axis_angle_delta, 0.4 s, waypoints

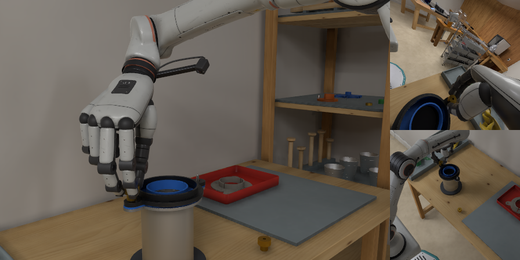R 594 232 189, -2 3 -100, -51 86 3, 20, tips 21 44 177, 34 85 179, 9 85 178, -14 57 94, -30 56 84. Base. Camera 27 574 404, 74 -64 -18, -65 -76 0

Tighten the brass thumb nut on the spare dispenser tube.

position: -0.1 -0.1 -0.2; rotation: 0.03 0.02 -1.00 17.9; gripper: 0.2; thumb: 0.2 2.4 -0.8; index: -0.3 -1.1 -0.5; middle: -0.1 -1.1 -0.6; ring: 0.0 0.0 -0.4; little: 0.1 0.0 -0.5
base: 0.0 0.0 0.0
